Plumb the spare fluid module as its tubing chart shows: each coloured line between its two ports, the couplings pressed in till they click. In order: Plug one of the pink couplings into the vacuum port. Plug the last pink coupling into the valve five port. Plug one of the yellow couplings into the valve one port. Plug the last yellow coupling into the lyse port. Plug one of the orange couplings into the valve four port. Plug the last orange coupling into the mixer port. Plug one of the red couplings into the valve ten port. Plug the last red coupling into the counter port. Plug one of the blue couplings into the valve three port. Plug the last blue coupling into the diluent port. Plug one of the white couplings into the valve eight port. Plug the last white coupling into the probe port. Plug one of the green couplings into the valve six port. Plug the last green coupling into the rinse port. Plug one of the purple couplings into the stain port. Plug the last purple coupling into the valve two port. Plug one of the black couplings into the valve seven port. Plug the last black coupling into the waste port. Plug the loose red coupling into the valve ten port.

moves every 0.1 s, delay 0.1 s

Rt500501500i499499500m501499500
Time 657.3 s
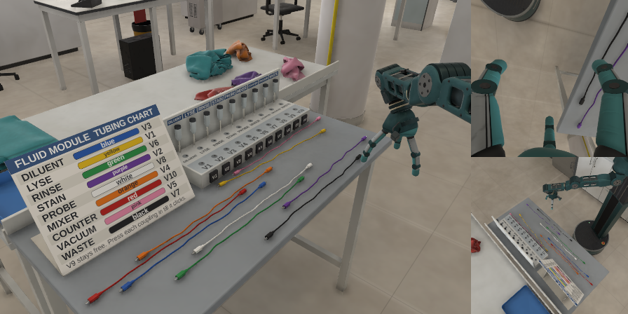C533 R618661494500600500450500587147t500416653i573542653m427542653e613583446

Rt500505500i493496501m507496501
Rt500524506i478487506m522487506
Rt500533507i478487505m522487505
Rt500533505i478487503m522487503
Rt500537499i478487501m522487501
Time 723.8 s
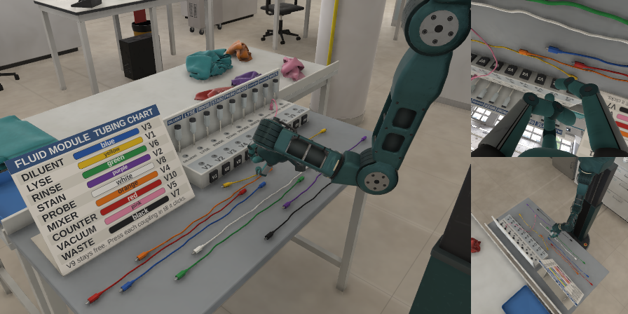C533 R520663493473580554411501454029t500530607i517510653m483510652e581631433

R536508532496504483500
R536508531497504482500
R536507530497504482500
R535506529496505482500
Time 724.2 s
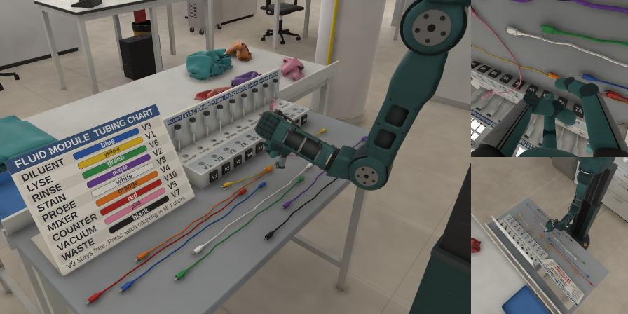C533 R536667506497587549411521458029t500530607i517510653m483510652e579630437

R536506529496505482500
R536506530496504483500
R536506530496504483500
R536505529496504482500
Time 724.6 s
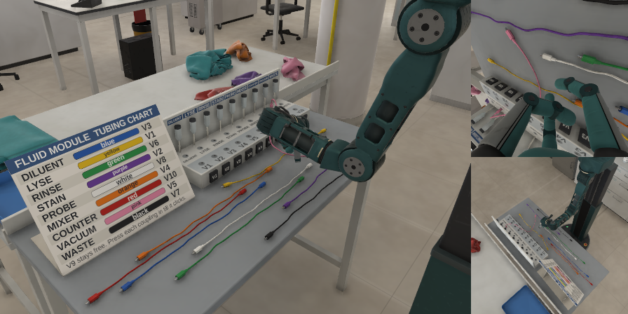C533 R552669519522588542417540462029t500530607i517510653m483510652e575629443

R537505528496504482500
R537506528496504483500
R535507526497503485500
R530510521497502488500
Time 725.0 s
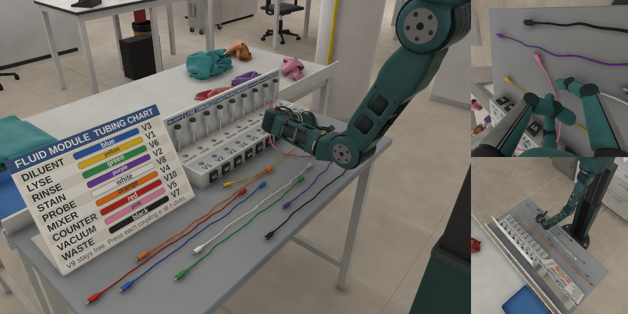C533 R569672530546582535427557463029t500530607i517510653m483510652e572626452

R524513514498502491500
R517513508499501495500
R510511504500500497500
R505506501
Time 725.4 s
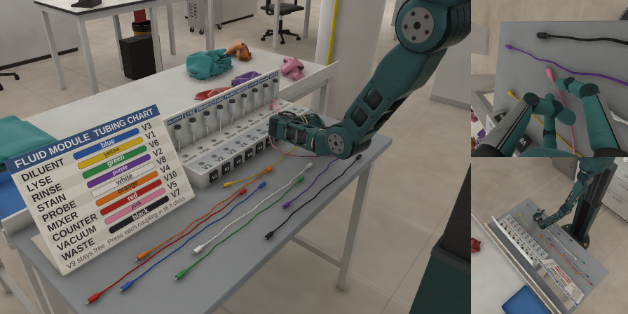C533 R578677536556577531433564463029t500530607i517510653m483510652e570624459

hold
hold
hold
R503504503500501501500
R506507506
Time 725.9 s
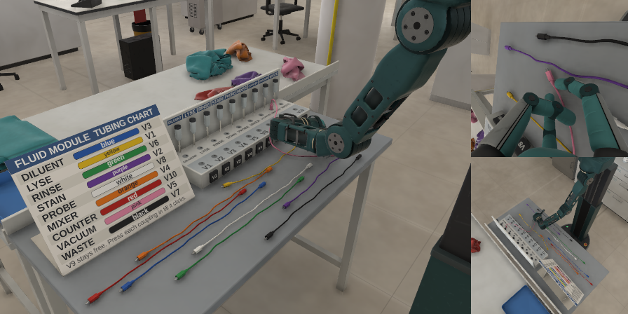C533 R579678536556576531433564463029t500530607i517510653m483510652e570624460

R508508507500501500500
R507508506500501500500
R506509503
R504509501
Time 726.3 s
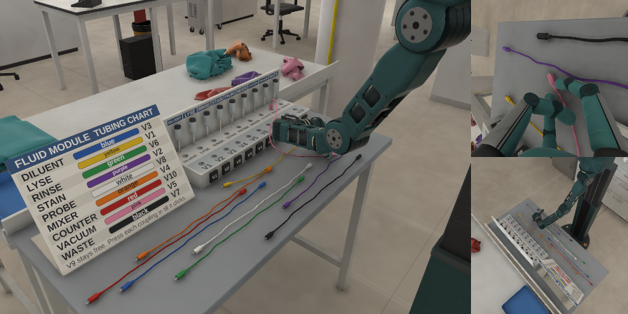C533 R582681538557577530432564464029t500530607i517510653m483510652e570622463

R502509500
R500508500
R501508499i503502501m498501501
Ri506503503m495503503
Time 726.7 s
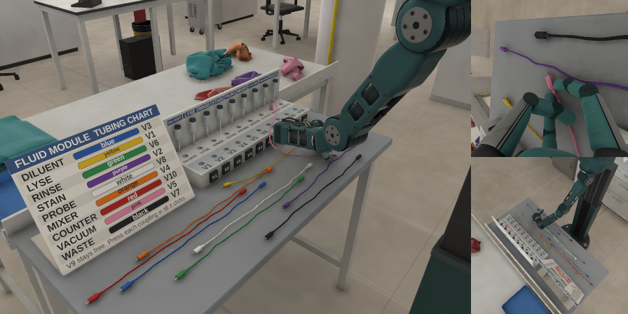C533 R583683539557576531432564465026t500530607i514508651m485509651e569621465

Ri509505504m493504504
Ri512507505m490506505
Ri496498502m507496501
Ri484491491m516491492
hold
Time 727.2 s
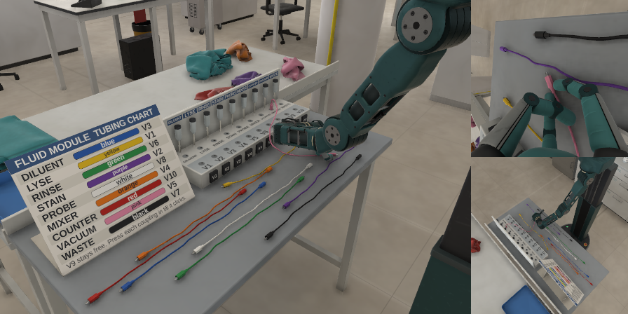C533 R583683539557576531432564465025t500530607i514508651m486508652e569621465

R501505501i491495494m508495495
Ri494497497m505498497
Rm504498498
Ri495497498m504499498
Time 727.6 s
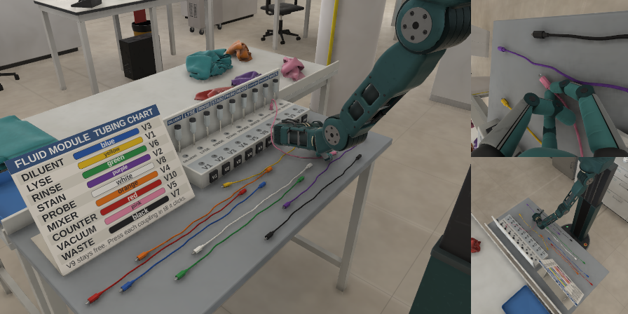C533 R583684538557577530432564464016t500530607i509505649m492505649e569621465

hold
hold
hold
R500493500500500500500
R499482500
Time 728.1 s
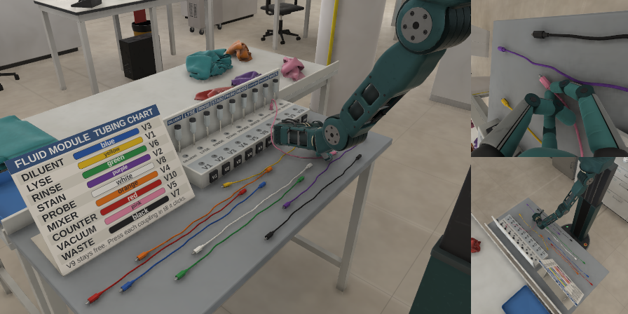C533 R583684538556577530432564464016t500530607i509505649m491505650e569621465

R498473500i493496497m506497497
R498473499i491495496m508495496
R498482499i490494495m510494495
Ri489494494m512493494
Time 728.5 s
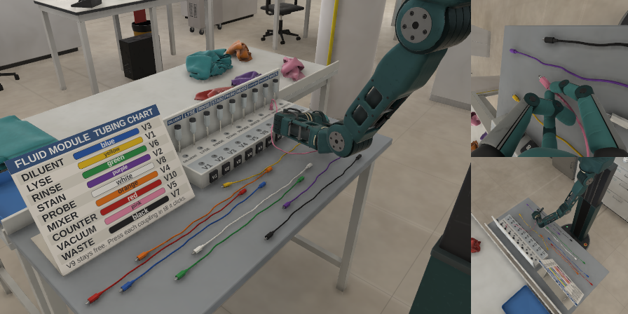C533 R582674538556577530432564464016t500530607i508505650m491505650e572623461

Ri488493493m512493493
Rt500499499i487493493m513493493
hold
hold
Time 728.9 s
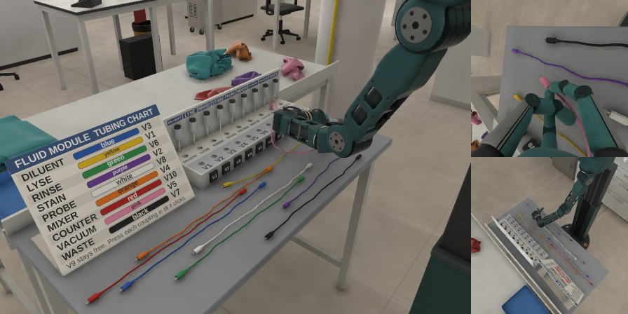C533 R582673539556577530432564464015t500529606i508505651m492505651e572624461

R494491502501503505500
R487483504502505511500
R481479506503506515500
R480481506503507516500
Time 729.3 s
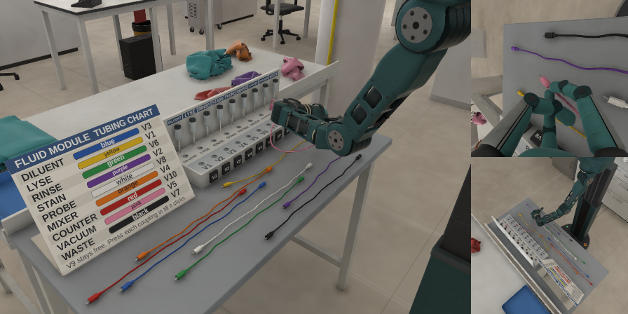C533 R578669540550582530424557469014t500529606i508504651m492504651e571623462

R480483506503507516500
R480486506503507517500
R480489505504507517500
R480491504504508517500
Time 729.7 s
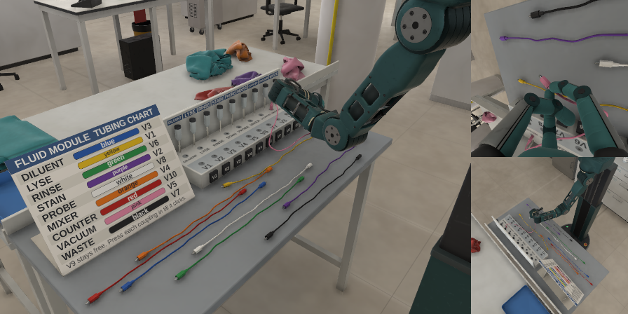C533 R569663542532590530410538480012t500529606i506504650m493504650e569621465

R480493504503508517500t500500499
R480495504502507517500
R480497504503507517500
R480498503503507517500
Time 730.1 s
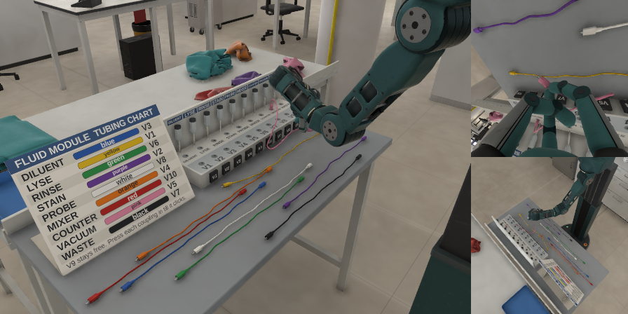C533 R560660544512594532402516491012t500529605i506504650m493504650e569620468

R480498503503507517500t500500501
R480498502503507517500
R480498502503507518500
R480499501502507517500
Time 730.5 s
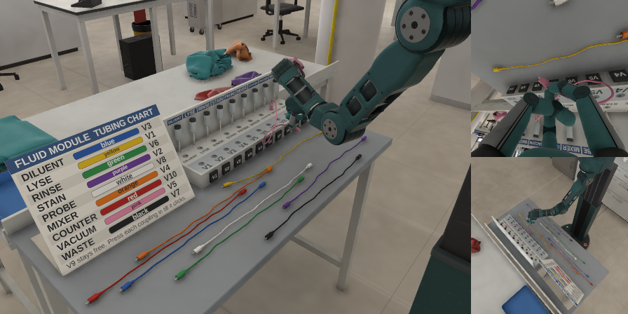C533 R551659545492593536400491502013t500529606i507504650m493504651e569619469

R480499501502507517500
R479499501502507517500
R479499500502507517500
R479498500502507517500
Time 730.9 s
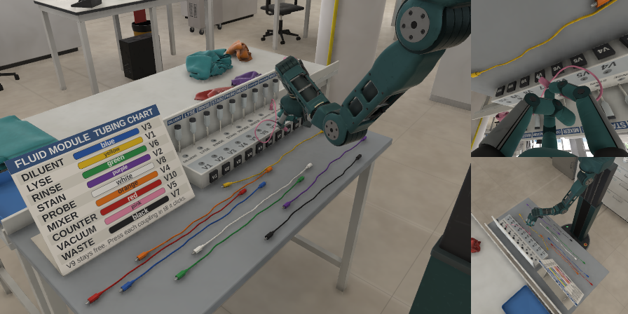C533 R541659546474587541407466512013t500529606i507504651m493504651e570620468

R479498499502508517500
R479497499502508517500
R478497499502507517500
R478498499502507518500
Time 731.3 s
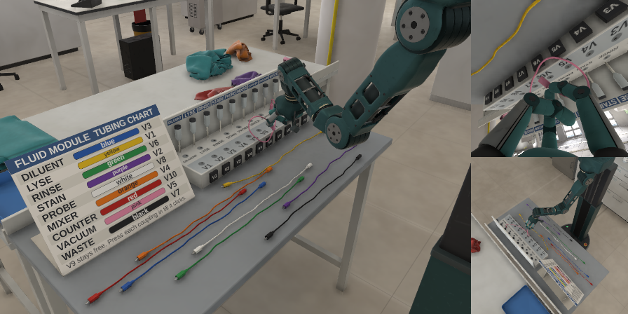C533 R532657546459578548420444521013t500529606i507504651m493504651e571621466

R479498499502508518500
R479497499502508517500
R479497499502507516500
R480500499502507515500
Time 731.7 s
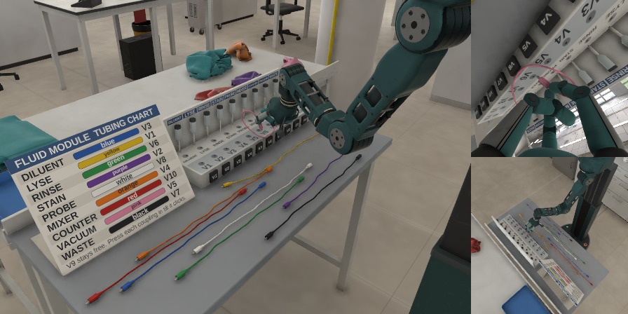C533 R522656546447564556439426527013t500529606i507504651m493504651e573623463

R484506500502505513500
R488511501501504510500
R493513502
R496510502500501502500
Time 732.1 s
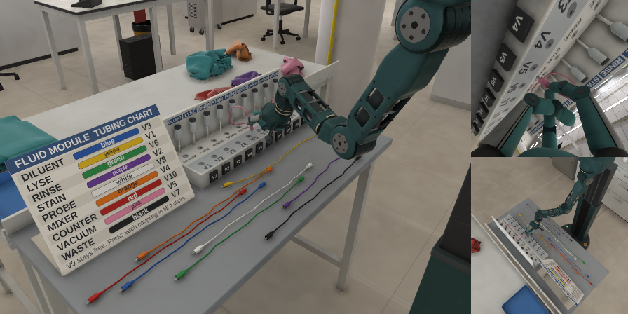C533 R516659546441553561454416529013t500529606i507504651m493504651e574624460

R499505501
R500502500
hold
hold
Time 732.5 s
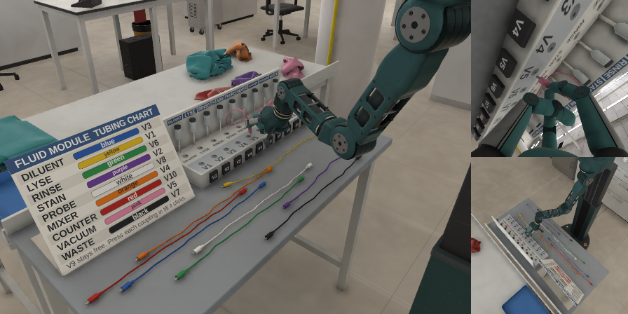C533 R515661546441553561455416530013t500529606i507504651m493504651e574624460

R501502501500499508500
R502504502499499514500
R502505502499499511500
R500504503
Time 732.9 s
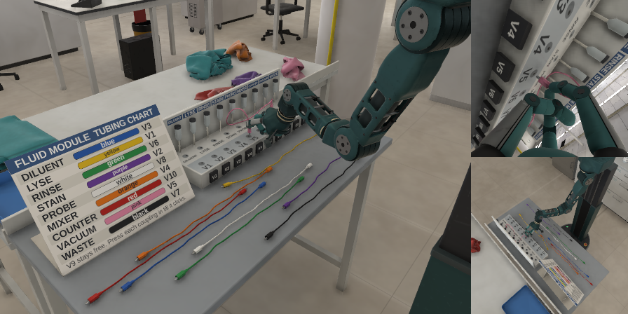C533 R515662547435546560465411530013t500529606i507504651m493504651e576625459

R498505505
R498505506
R498506506
R499505505
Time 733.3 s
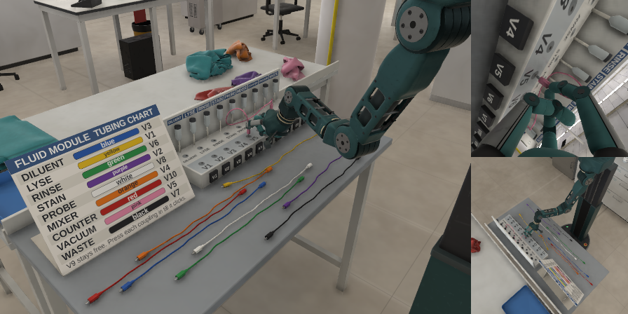C533 R515664549434545560467411530013t500529606i507504651m493504651e576625460

R500504502
R501504499
R500504498
hold
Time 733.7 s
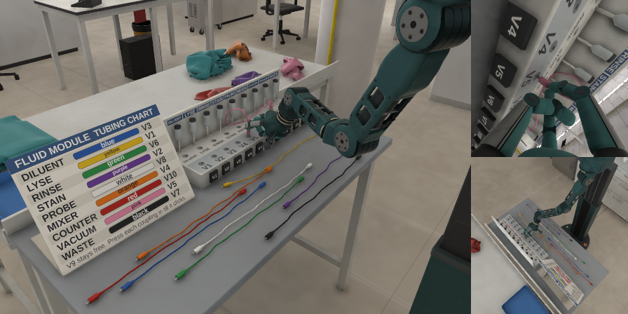C533 R515665550433544560467410529013t500529606i507504651m493504651e576624461

hold
hold
R501506499
R501510499
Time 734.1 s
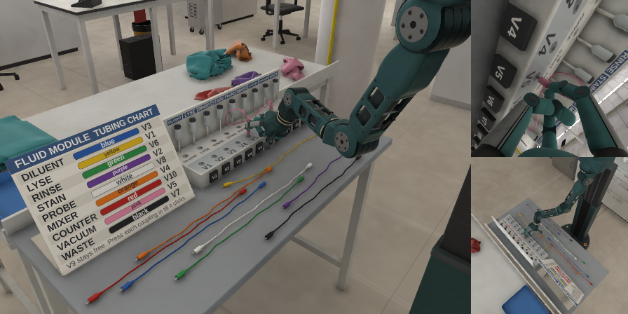C533 R514665550433544560467410529013t500529606i507504651m493504651e576624461

R502513498
R502515497
R501514497
R500510499
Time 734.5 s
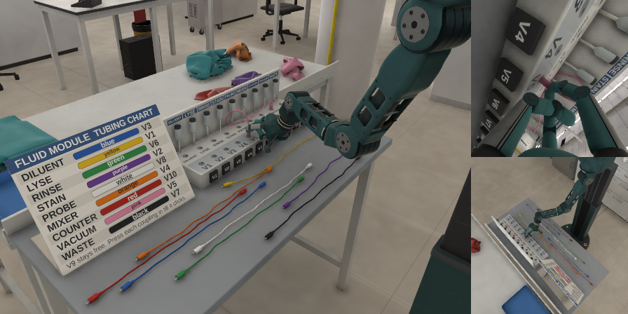C533 R515667549433543561468410528013t500529606i507504651m493504651e576625461

R500507500
R500504500
R500503500
hold
